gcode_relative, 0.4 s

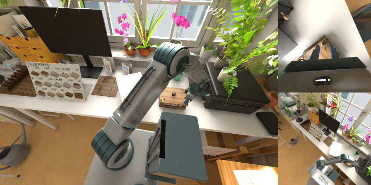R -338 -410 103, 0 -1 -100, 51 86 0, 34. Base. Head -80 53. Camera -64 76 772, 10 -60 -80, -99 -17 0

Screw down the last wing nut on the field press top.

G91 G1 X-2.3 Y-1.1 Z-13.0
